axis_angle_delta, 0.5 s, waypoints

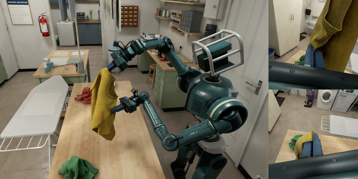R 631 -30 1439, 82 4 -57, 25 -93 28, 2. L 596 22 1230, 91 42 -9, 41 -91 -4, 3. Base. Camera 636 864 1790, -16 -88 -46, -99 17 2

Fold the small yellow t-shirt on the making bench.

right position: -1.3 -1.7 -1.1; rotation: 0.00 0.01 1.00 11.6; gripper: 0.0
left position: -0.7 2.4 0.6; rotation: 0.02 0.34 -0.94 16.7; gripper: 0.1
base: 0.0 0.0 0.0
